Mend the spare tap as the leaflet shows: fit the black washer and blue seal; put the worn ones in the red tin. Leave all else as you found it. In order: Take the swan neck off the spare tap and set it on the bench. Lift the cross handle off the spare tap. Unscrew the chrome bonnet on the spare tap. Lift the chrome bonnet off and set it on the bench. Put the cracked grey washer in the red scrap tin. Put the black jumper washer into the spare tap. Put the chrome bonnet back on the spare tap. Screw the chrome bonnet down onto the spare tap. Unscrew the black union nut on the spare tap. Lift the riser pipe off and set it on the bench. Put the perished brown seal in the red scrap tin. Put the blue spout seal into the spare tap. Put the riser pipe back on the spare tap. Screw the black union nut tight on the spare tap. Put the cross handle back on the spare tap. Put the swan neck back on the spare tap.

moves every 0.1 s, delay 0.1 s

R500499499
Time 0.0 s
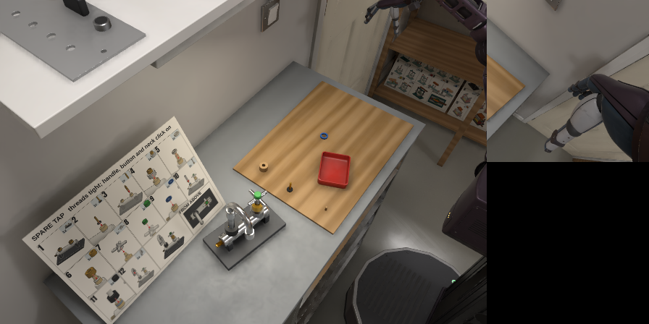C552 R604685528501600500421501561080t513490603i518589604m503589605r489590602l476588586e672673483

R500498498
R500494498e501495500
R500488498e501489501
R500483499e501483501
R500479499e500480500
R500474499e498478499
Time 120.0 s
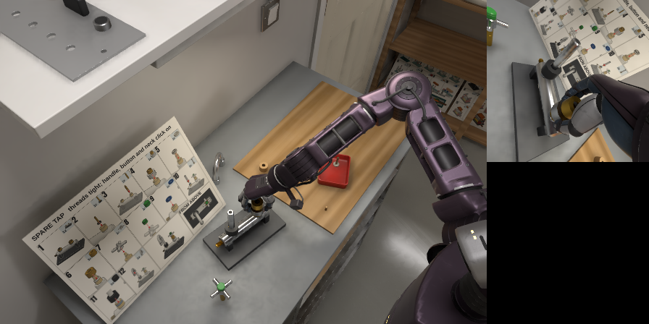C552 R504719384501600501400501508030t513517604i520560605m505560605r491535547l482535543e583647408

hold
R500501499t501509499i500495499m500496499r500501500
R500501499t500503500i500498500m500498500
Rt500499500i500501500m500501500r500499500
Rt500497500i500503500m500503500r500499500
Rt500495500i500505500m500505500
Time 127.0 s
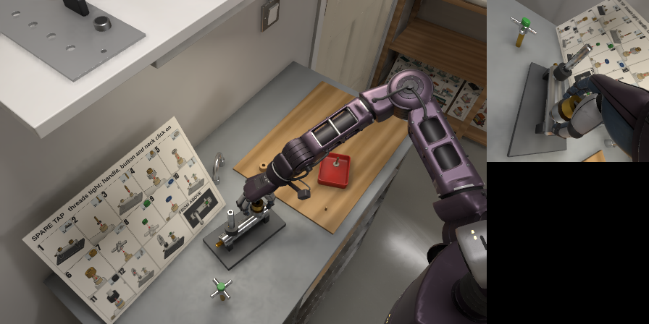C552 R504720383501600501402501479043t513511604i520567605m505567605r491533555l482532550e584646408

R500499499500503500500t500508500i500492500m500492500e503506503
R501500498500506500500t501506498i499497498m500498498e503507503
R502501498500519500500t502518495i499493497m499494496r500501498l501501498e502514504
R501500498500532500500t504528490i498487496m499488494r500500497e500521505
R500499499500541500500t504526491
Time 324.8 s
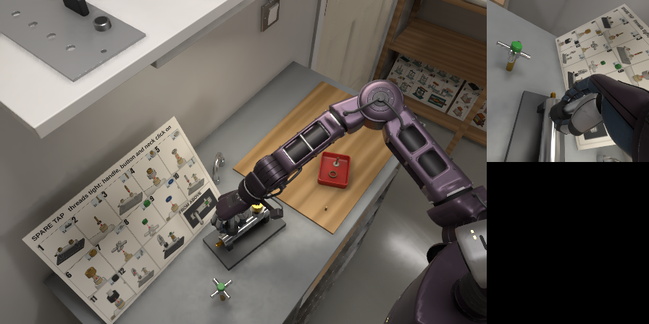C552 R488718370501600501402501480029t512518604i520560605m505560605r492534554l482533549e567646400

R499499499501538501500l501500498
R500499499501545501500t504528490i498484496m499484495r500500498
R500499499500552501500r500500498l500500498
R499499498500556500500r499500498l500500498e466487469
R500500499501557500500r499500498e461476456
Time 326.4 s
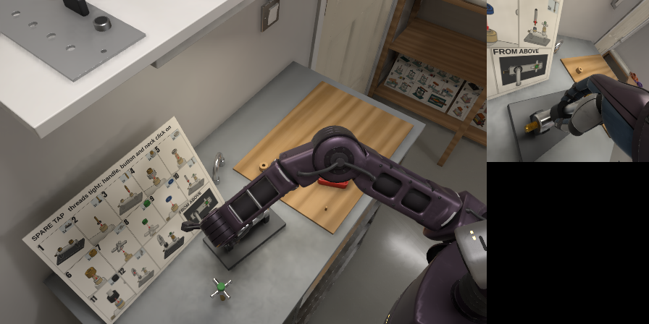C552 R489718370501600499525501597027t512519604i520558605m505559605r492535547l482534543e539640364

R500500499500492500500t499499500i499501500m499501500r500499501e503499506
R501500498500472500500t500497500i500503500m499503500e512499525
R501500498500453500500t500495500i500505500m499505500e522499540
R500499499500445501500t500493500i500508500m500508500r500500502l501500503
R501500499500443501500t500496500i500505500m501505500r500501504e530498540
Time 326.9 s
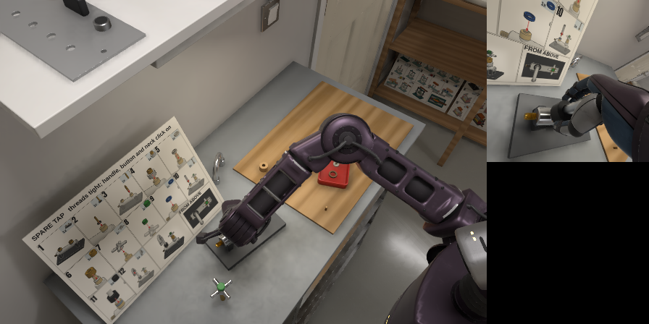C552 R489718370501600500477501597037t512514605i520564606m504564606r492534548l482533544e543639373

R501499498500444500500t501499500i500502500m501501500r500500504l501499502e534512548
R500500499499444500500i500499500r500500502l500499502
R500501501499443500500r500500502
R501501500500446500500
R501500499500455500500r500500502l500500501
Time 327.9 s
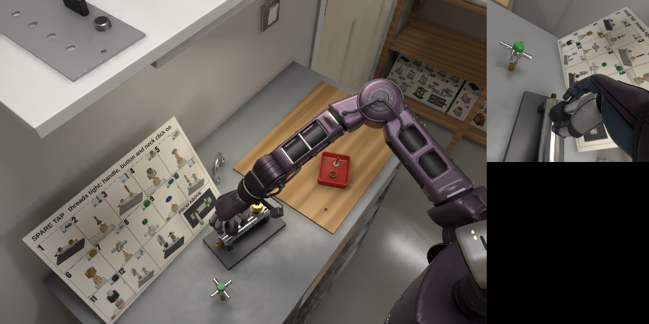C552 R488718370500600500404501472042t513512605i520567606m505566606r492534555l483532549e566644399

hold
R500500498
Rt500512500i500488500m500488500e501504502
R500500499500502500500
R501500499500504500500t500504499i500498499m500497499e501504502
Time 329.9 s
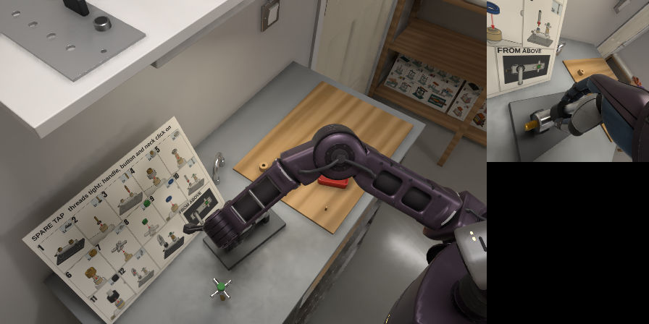C552 R489718370500600500525500597027t512520604i520559605m506560605r491534548l482535543e539640365

R501499498t504528490i498486496r500501499
hold
R501499498500499500500t502516496i499492498m499491497
R500499498500498500500t500501500i500499500m500499500r500499501
R501499498500488500500t499498500i500502500m500502500e505498510
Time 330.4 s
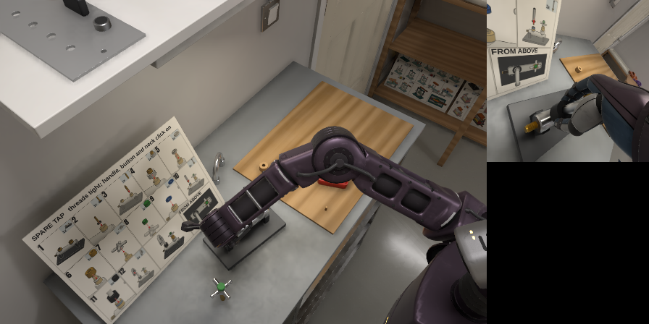C552 R489718370500600500526500597028t513519604i520559605m505560605r491535547l482535543e539640363

R501500499500471500500t500496500i500504500m500504500e513500528
R500500499500458500500t499492500i500507500m500507500r500500501l500500501e519501537
R500500499499453500500t500493500i500507500m500506500r500500502
R501500499500452500500t500497500i500503500m500502500r500501504l500499504e525497534
R501499498500453500500r500500503l500499503e528505538
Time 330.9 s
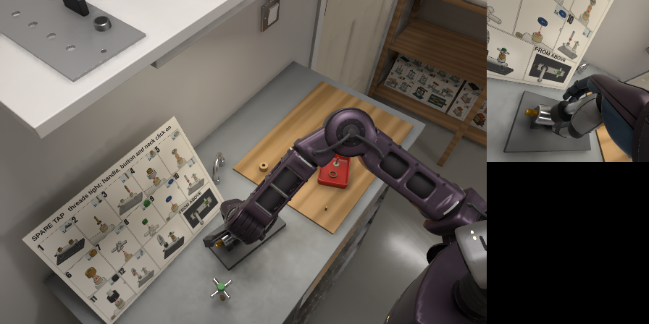C552 R489718370501600500464501593043t512511604i520567605m505567606r492534550l482535544e546639376

R501500499499453500500l501498503e531518544
R501500500499452500500t500501500i500499500r500500502l501499503
R501500500500453501500r500500502
R500500499500453500500
R500500499500455500500r500500502l500500501
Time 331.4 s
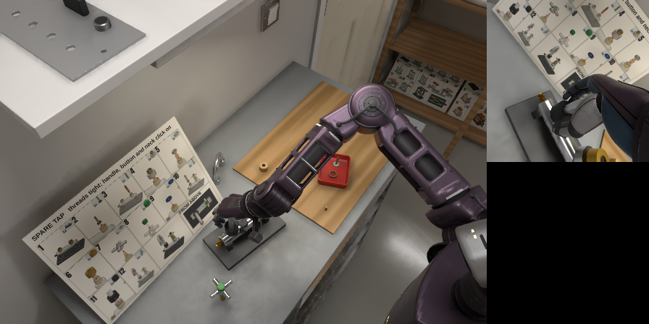C552 R488718370501600501405501532042t512512604i520567605m505567606r492534554l482533549e560644395

R500500500499460500500
R499499500499465500500e510510510
R499498500499475501500
hold
R500500499500497500500
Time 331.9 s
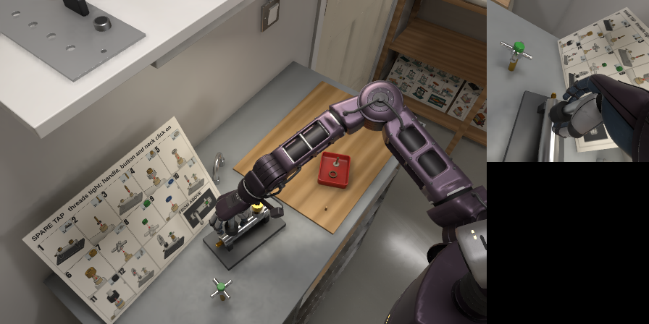C552 R488718370500600500404500472042t512512604i520566605m505567606r492534555l482533550e567647401

hold
hold
Rt500501500i500499500m500498500
R500499499500502500500t500512500i500488500m500488500
R500499499500503500500t501507500i499496500m500496499
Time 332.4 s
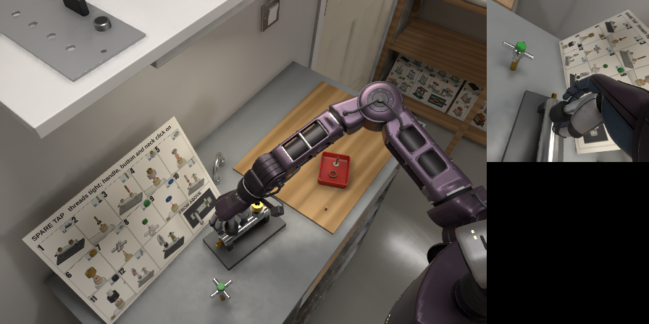C552 R488718370501600500404501471040t512513604i520566605m505565606r492534555l482533550e567648401

R500500498501504500500t500503500i500497500m500496499
R501500498501506500500t500504499i499497499m500496499e500501500
R501501498500518499500t501516496i499490498m500490497r500500498l500500498e500506502
R501501498500531499500t503526491i498486496m499485495e498514503
R500500499500539500500t504529490i498484496m499483494r500500498l501500498
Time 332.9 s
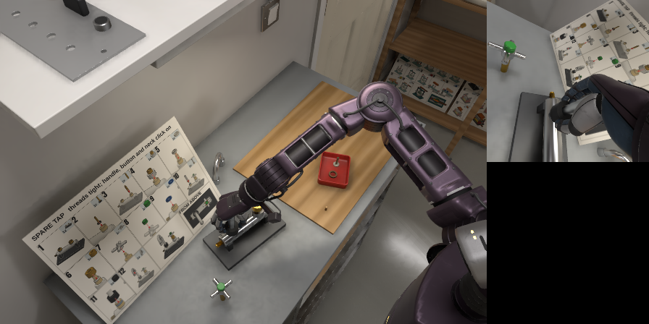C552 R488718370502600500400502492028t511519604i520559605m506560605r492534554l482533549e567648401

R500499499500547501500t505528490r500500498l501501498
R500499499501553501500r500500498e472494479
R500500498501556500500r500500498l500500498e465485468
R500500498501556499500m500485494r500500498l500500498e461473454
R501500498501556499500e462469444
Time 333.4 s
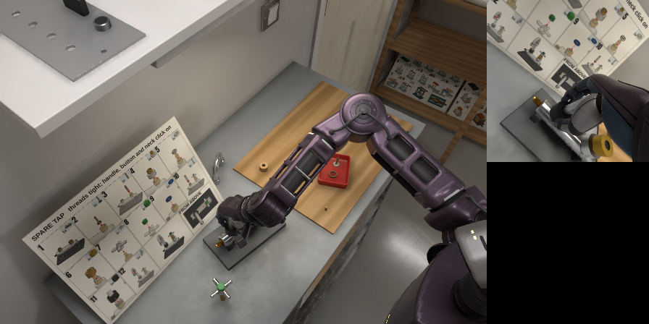C552 R489718370501600499440501580026t512519604i520558605m505559605r492534551l482533546e552645388

R501499498501557500500r500500498l500500498e466484449
R501499499501556500500e470495452
R501500499500551500500i498485495r500501498l500501498e474496451
R500499498500532500500
Re495499487
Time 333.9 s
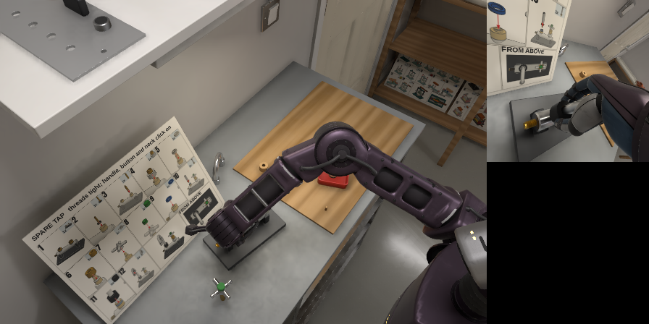C552 R489718370500600499521501598026t512519604i521558605m505559605r492535548l482534543e540640367

hold
Rr499501499l500501500
Rt503520494i498490497m500489496r500501499
R500499498501498500500t501506499i499497499m500497499r501500500l500499500
R501499499501492500500t500499500i500501500m500501500r500499501l500499500e503500507
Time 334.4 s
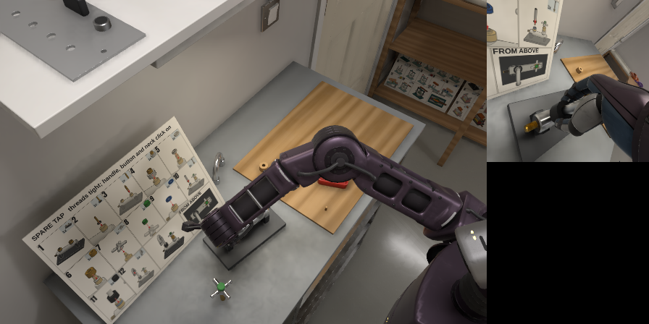C552 R489718370500600499525501597027t512519604i521558605m505559605r492536547l482535543e539640363

R501500499500473500500t500497500i500503500m500503500e512500526
R500500499500454500500t500494500i500505500m500505500e522499540
R500499499500445500500t500492500i500508500m500508500r500500503l500500501
R501500498499443500500t500495500i499505500m500504500r500499503l501499504e530498540
R501500498499443500500t500499500i499502500e535512549
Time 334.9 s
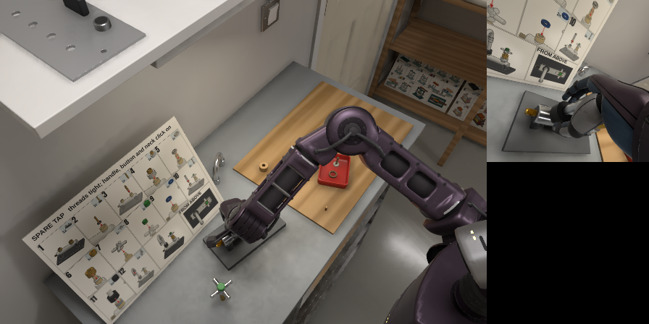C552 R489718370501600500458501591042t512512604i521566605m505567606r492534550l482534544e546639376

R501500499500443500500r500500502
R501500500500443500500m500499500r500500502l500500501
R501500499500445500500l500500501
R501500499499454500500r500500502l500500501
R500500500499464500500l500500501
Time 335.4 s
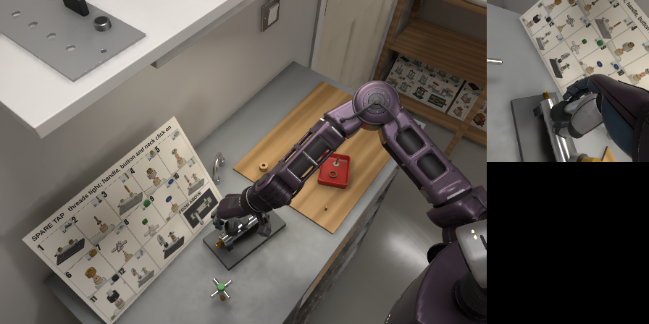C552 R488718370502600501401502512042t512512604i520567605m505566605r492534553l482533547e563643396

R499500500499468501500r500500502l500500501
R499499500500476501500l500500501
R499499500500488501500l500500501
Rl500500501
hold
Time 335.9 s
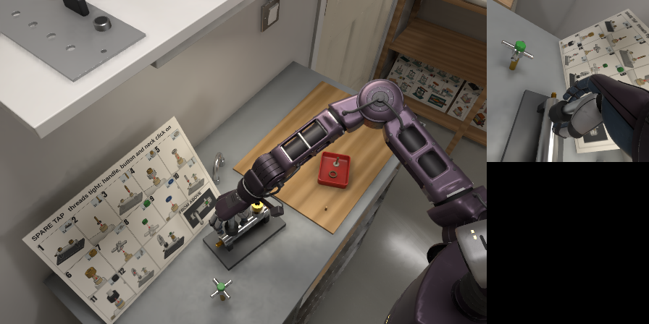C552 R488718370500600501404501471042t512512604i520567605m505566605r492534555l482533549e566645399

hold
R501500498500501500500t500512500i500488500m500488500e501503502
R501500498500503500500l501500501e501504502
R500500498500504500500t501503500i500499500m500498500e502503502
R501500498500506500500t502514496i499495498m500495497r500500499l500500499e500503501
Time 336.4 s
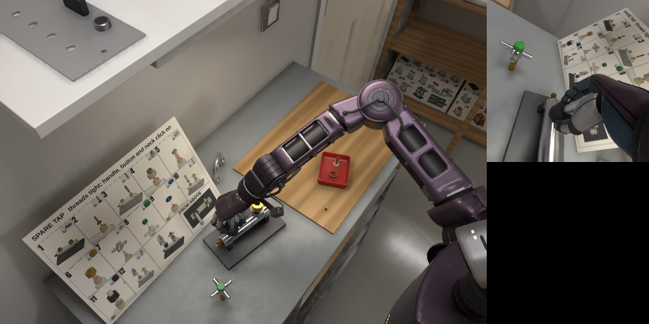C552 R488718370500600500403500474029t512517605i520559606m505559606r492534555l482533550e567646400

R501500498500517499500t503527490i498489496m500488494r500500497l500500498e500506502
R500500498501529499500t505534486i498483495m499483493e498513503
R499499499501538500500t505532487l501500498
R499499499500546501500t505532487i498482495m500482493r500500498l501500498
R499499499500552501500r500500498
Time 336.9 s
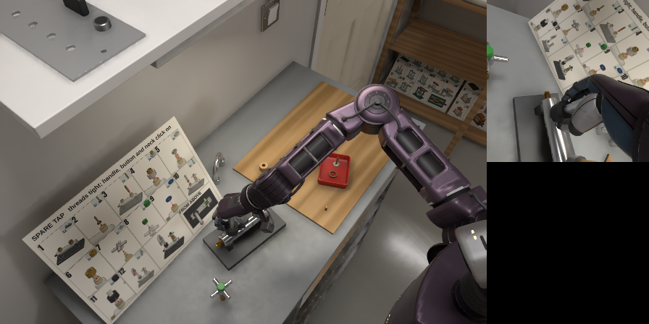C552 R488718370502600500402502520026t512520604i520559605m504559605r492534552l482533547e565650400

R499499498500555500500t505533486m500483493r500500498l500500498e466487469
R500499498501556500500e461478457
R500499498501557500500i497484495r500500498l500500498e462473447
R500499499501557500500e466483448
R500499499501557500500t507532487i497485495m499484494r500501498l500501498e470493450
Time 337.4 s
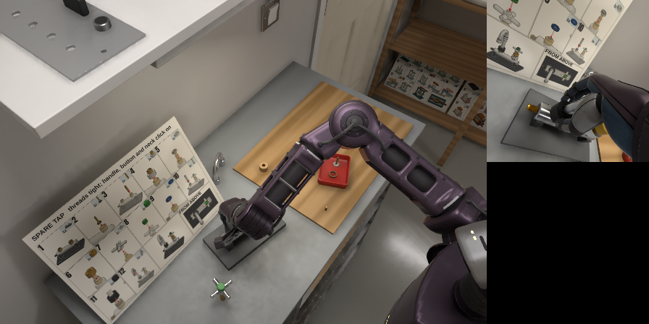C552 R489718370501600499465501594026t511520604i521558605m505559605r492534549l482533545e549642383

R500499499501553500500e473497450
R500499498501533500500e484497465
R500499498501512501500
Rr499501499l500501499
hold
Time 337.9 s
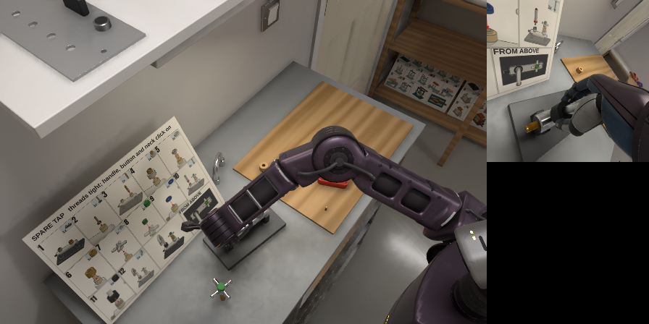C552 R489718370500600499525501597026t510520604i520558605m504559605r492535548l482534543e539640364

hold
hold
R501499498500499500500t504517495i499492498m500492497
R501499498500494500500t499500500i500499500m500499500
R501500498501477500500t500498500i500502500m500502500e509500520
R501500498501460500500t500496500i500504500m500504500e518504538
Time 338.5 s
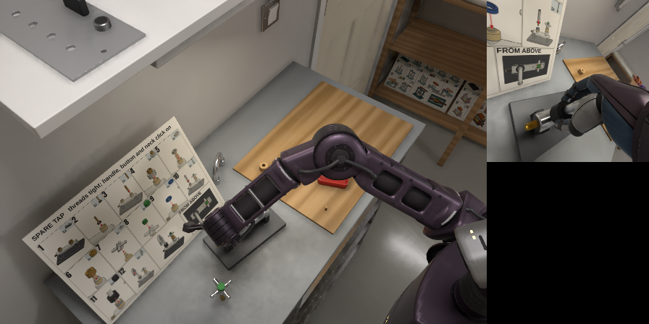C552 R489718370501600499511501599030t511517604i521560605m504560605r491535547l482535542e541640367

R500499498500451500500t500492500i500508500m500508500r500500501l500500501
R500500498500449500500t501493500m501507500r500499505l500499503e526497535
R501500497500448500500t501497500i499503500m501503500r500500504l501497504e529506540
R501500498500449501500r500499503l500499503e533520547
R501500499500450501500t501501500r500500502l500500502
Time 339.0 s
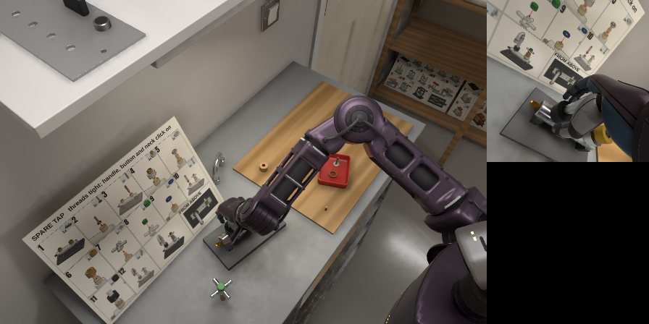C552 R489718370502600500433502575044t512511604i520567605m505567605r491535551l482533546e551640384

R501500499500450500500t501501500m500499500l500500501
R501500498500450500500r500500502l501500501
R501500499500454500500l501500501
R500500500500470501500r500500502l500500501
Rl500500501
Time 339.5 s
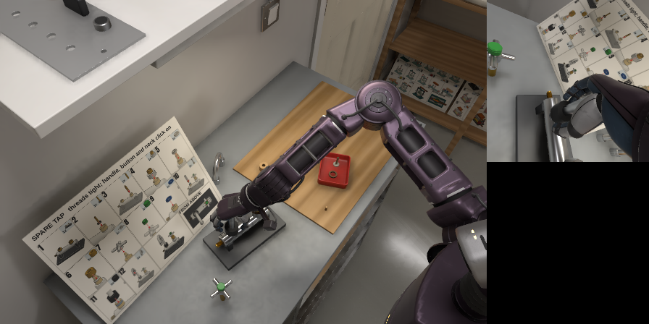C552 R488718370502600501400502497042t513512604i520567605m505566605r491534554l482533548e565645398

R500499499499498500500l500500501
Rr500500501l500500501
Rl500500501
Rt500505500i500495500m500495500
R500500499500502501500t500512500i500488500m500488500l501500501
